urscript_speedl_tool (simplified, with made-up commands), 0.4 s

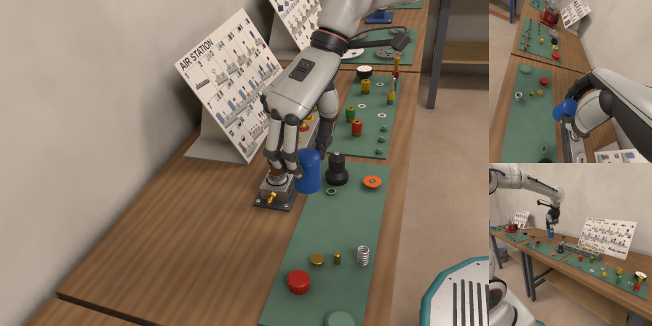R 57 444 608, 0 100 0, -80 0 -60, 42, tips 21 35 176, 34 98 178, 9 99 177, -14 61 79, -31 60 72. Base. Camera 598, -8 58 81, 99 13 0

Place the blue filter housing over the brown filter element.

speedl(in_tool([-0.135, -0.019, -0.044, 0.01, 0.00, -0.67]), a=5)
rq_move(203)
set_thumb([0.000, 0.000, 0.000])
set_index([0.000, 0.000, 0.000])
set_middle([0.000, 0.000, 0.000])
set_ring([0.000, 0.000, 0.000])
set_little([0.000, 0.000, 0.000])
set_base([0.000, 0.000, 0.000])
